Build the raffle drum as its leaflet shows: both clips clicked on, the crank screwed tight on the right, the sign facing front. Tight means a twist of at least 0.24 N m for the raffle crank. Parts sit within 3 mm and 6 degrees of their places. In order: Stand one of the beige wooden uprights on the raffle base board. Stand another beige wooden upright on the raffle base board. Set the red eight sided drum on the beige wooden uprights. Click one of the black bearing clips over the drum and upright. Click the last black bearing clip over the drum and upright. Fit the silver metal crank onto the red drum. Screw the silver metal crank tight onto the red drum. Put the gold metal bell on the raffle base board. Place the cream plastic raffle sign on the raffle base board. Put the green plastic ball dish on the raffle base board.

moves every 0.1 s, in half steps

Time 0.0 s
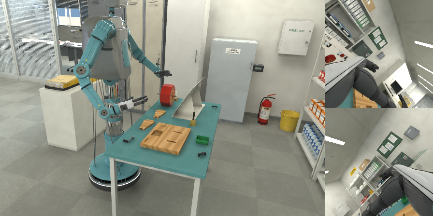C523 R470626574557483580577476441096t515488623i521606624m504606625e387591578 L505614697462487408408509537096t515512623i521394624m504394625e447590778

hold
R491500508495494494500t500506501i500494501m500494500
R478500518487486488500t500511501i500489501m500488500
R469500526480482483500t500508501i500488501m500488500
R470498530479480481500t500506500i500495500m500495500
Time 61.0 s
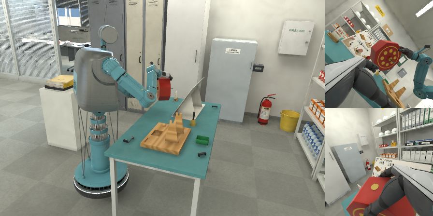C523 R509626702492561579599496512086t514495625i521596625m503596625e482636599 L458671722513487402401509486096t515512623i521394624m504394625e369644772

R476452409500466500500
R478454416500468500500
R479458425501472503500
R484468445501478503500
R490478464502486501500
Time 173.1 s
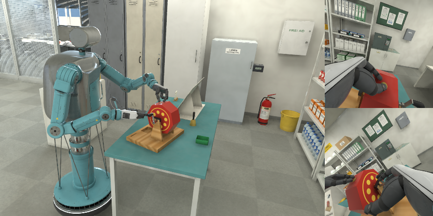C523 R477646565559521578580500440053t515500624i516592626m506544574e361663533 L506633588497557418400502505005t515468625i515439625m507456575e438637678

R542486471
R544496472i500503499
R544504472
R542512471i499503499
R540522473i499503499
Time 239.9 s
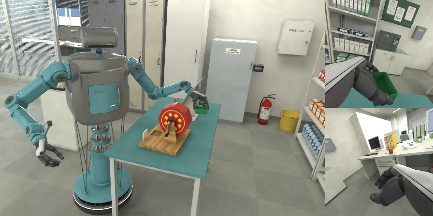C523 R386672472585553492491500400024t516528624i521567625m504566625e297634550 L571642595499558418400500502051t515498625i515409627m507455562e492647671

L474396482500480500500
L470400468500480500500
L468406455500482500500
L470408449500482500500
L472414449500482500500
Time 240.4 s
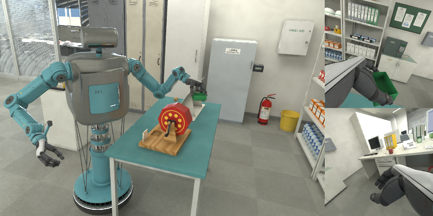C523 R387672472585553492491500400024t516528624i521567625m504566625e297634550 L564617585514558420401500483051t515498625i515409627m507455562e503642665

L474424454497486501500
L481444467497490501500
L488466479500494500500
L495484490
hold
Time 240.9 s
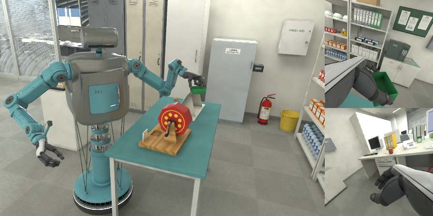C523 R387672472585553492491500400024t516528624i521567625m504566625e297634550 L560606578519557420403500476051t515498625i515409627m507455562e513634657

hold
hold
B500497502
B500489508
B500478517
B499466527
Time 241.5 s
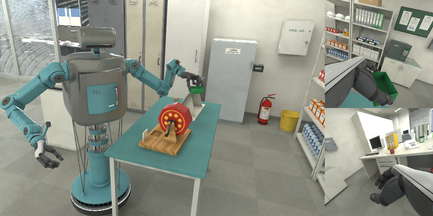C523 R387671469585553495494500400024t516528624i521567625m504566625e295634545 L556606581522557421404500473051t515498625i515409627m507455562e508634658

B499456535
B500448541
B501441545
L499500497 B501437549
B501435550
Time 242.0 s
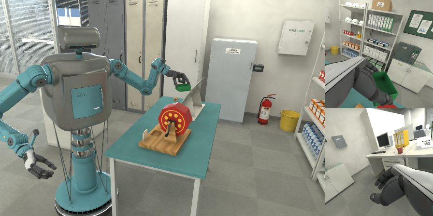C523 R387672450585553509511500401024t516528624i521567625m504566625e284634513 L535606590535557426409500457051t515498625i515409627m507455562e477634658

L500500500500498500500 B500436550
B500438549
B501443545
B501450540
B500458533
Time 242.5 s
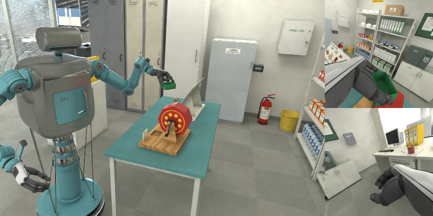C523 R390672432582553524528500404024t516528624i521567625m504566625e279634475 L513606595548557433419500442051t515498625i515409627m507455562e443634652

B499468525
B499479516
B500491508
hold
hold
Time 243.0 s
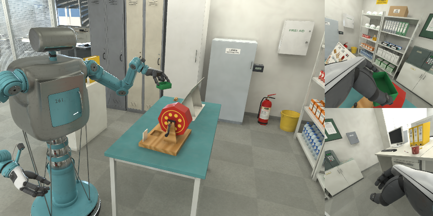C523 R392672428581553527532500405024t516528624i521567625m504566625e279634463 L508606596550557435421500439051t515498625i515409627m507455562e433634649

hold
hold
hold
hold
hold
hold
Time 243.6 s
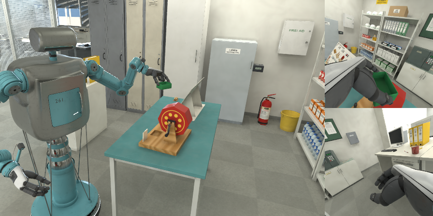C523 R392672428581553527532500405024t516528624i521567625m504566625e279634463 L508606596550557435421500439051t515498625i515409627m507455562e433634649

L489516515500494500500
L477534535500488500500
L466554550500482500500
L461570557500476500500
L459584550500474500500
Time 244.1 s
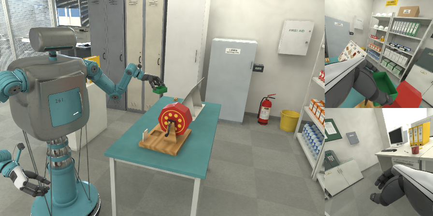C523 R392672428581553527532500405024t516528624i521567625m504566625e279634463 L501619607560557443431500428051t515498625i515409627m507455562e420644650

L462594536502474501500e401554488
L469602513502474501500e408546478
L476606495500476500500e419544464
L485606474500480500500e434542450
L490604459500484500500e447536440
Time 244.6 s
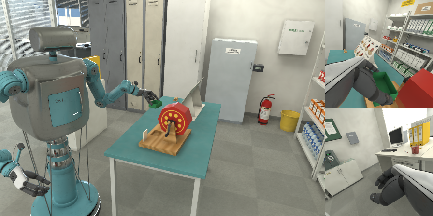C523 R392672428581553527532500405024t516528624i521567625m504566625e279634463 L494646607570557457448500415051t515498625i515409627m507455562e396657642

L493600450500484500500e457532435
L495598448500484500500t500471498e464528432
L496596446500486500500e474522435
L498594447502488501500e490514457
L507586450500488500500e517506478
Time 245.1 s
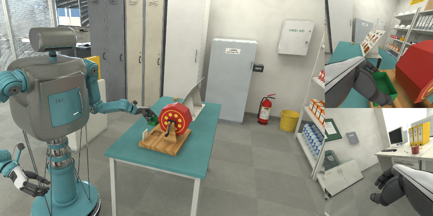C523 R392672428581553527532500405024t516528624i521567625m504566625e279634463 L493672594575558467459501409051t514498625i515410627m507455562e388663626

L517574457500490500500e533502483
L524552470e531502480
L524528482e524502482
L517512493e516500490
hold
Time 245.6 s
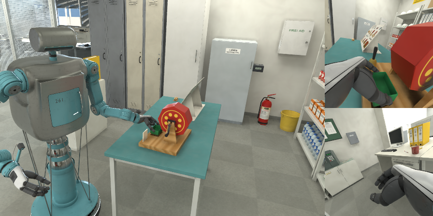C523 R392672428581553527532500405024t516528624i521567625m504566625e279634463 L499682588576557470462501407051t513498625i515410627m507455562e395664622

hold
Lt503470498
L500498500501500503500
L500498500510496507500
L501500498521494515500
L501504496521496515500
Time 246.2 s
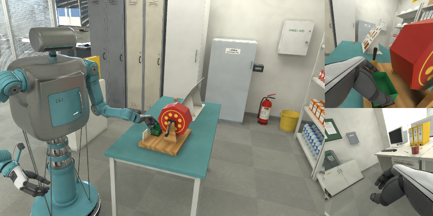C523 R392672428581553527532500405024t516528624i521567625m504566625e279634463 L499682588573564476464506407051t514498625i515409627m507455562e397664620

L502506494514498509500
L504506495
L504504493
L504504495496500499500
L501506498493500496500
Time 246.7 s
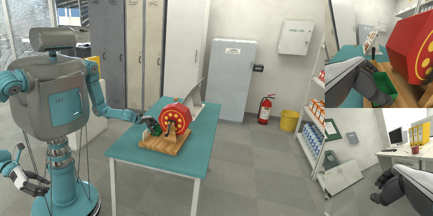C523 R392672428581553527532500405024t516528624i521567625m504566625e279634463 L499683587571567480465510407051t514498625i515409627m507455562e399664617

L497508501490500493500
L497510503486500491500
L496510505484500491500
L496512505484500491500
L497512503489500495500
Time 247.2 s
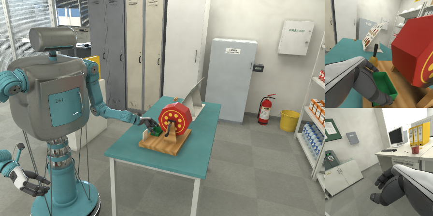C523 R392672428581553527532500405024t516528624i521567625m504566625e279634463 L499686588576559472465501406051t514498625i515409627m507455562e395664619

L497512503495500496500
L499510502e500498508
L499510502
L499508502
L499510502
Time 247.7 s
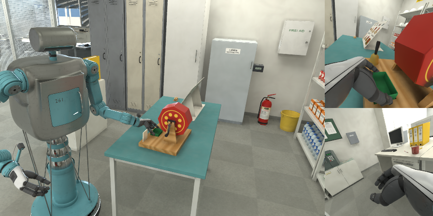C523 R392672428581553527532500405024t516528624i521567625m504566625e279634463 L498688588577557471465499406051t514498625i515409627m507455562e394664621

L500506500
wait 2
Lt502475499i501525500
Lt501490501i501510501
Lt500501500i500499500
hold
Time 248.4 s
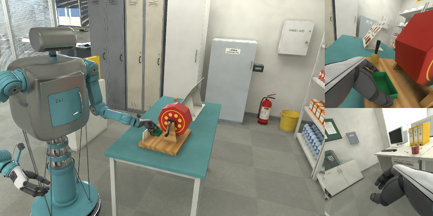C523 R392672428581553527532500405024t516528624i521567625m504566625e279634463 L498689588577557471465499406053t514500625i515408627m507455562e394664621

L500500500t500501500i500498500
Lt500501500i500499500
Lt500502500i500499500
hold
hold
Lt500503500i500498500m500501504
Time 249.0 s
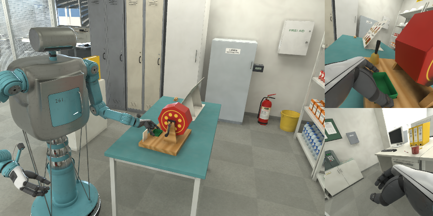C523 R392672428581553527532500405024t516528624i521567625m504566625e279634463 L498689588577557471465499406057t514502625i515405627m507455562e394664621

Lt500504500i500496499m500502507
L500484500t501504500i500496499m500501508
L500462500t501503500i500496499m500501507
L497448501i500496499m500500505
L495442503m500500504e506500506
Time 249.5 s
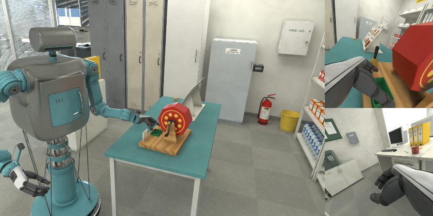C523 R392672428581553527532500405024t516528624i521567625m504566625e279634463 L498681588577557471465499406063t515507625i515400626m507457573e394664621

L487436507e505498510
L481428509e500498508
L469422511e495498509
L460418513e493498510
L458422514e496498507
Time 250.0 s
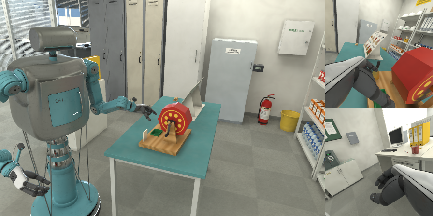C523 R392672428581553527532500405024t516528624i521567625m504566625e279634463 L490661591577557471465499406064t515507624i515399625m507457574e394664624

L462430513e499500504
L474448511e504500501
L483466507
L492484504
L497494501
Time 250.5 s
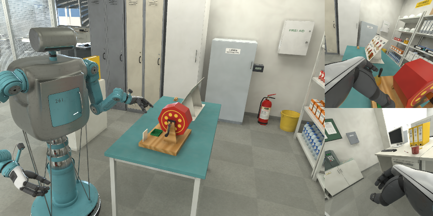C523 R392672428581553527532500405024t516528624i521567625m504566625e279634463 L485650593577557471465499406064t515507624i515399625m507457574e394664624

hold
hold
hold
hold
hold
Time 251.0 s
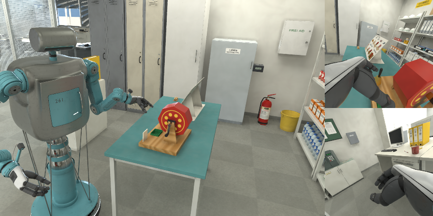C523 R392672428581553527532500405024t516528624i521567625m504566625e279634463 L485650593577557471465499406064t515507624i515399625m507457574e394664624

hold
hold
hold
hold
hold
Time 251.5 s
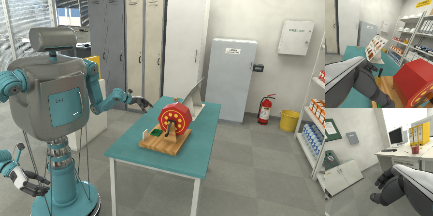C523 R392672428581553527532500405024t516528624i521567625m504566625e279634463 L485650593577557471465499406064t515507624i515399625m507457574e394664624

done
